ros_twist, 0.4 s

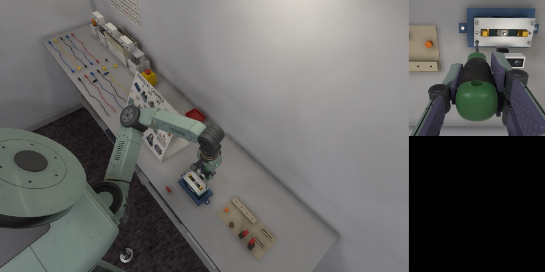R 588 -146 232, 0 0 -100, 10 99 0, 30. Base. Camera 232 -424 1094, 45 39 -81, 68 -73 3

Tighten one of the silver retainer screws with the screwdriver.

twist: {linear: {x: 0.000, y: 0.000, z: 0.001}, angular: {x: 0.00, y: 0.01, z: -1.90}}
gripper: {position: 0.000}
cmd_vel: {linear: {x: 0.000, y: 0.000}, angular: {z: 0.000}}
